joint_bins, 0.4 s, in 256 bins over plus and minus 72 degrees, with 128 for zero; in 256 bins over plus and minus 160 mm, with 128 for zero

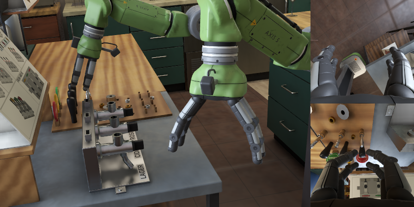R joints 1 18 27 69 145 111 53, 670 -202 135, 38 1 -92, -1 100 1, 18, tips 18 -17 147, 18 17 147, -18 17 147, -18 -17 146. L joints 21 -25 65 85 109 152 -121, 423 359 168, 11 16 -98, 84 -54 0, 126, tips 18 74 147, 18 -74 147, -18 -74 147, -18 74 147. Torso joints 808. Base. Camera 607 924 501, -13 -92 -38, -98 17 -7

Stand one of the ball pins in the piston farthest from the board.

128 128 126 127 130 125 129 38 128 128 128 128 128 128 128 128 128 128 128 128 128 128 128 128 128 128 128 255 128 128 128 128 128 128 128 128 128 128 128 128 128 128 128 128
